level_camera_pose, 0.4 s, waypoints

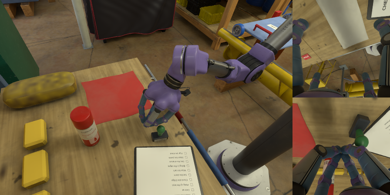R 25 534 349, -38 91 -19, -24 -30 -92, 5, tips 0 -13 180, 12 -1 180, 0 12 180, -12 -1 180. L 270 439 -121, 8 99 -11, -66 13 74, 195, tips 0 110 179, 110 0 179, 0 -110 179, -110 0 179. Camera 616, 3 75 66, 100 -4 0
R506634337462591481476470408005t500500500i500500500m500500500r500500500 L568610220508599489434513574195t500500500i500500500m500500500r500500500

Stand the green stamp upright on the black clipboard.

R512625336463591480478470407052t500478499i523500498m500524498r476500498
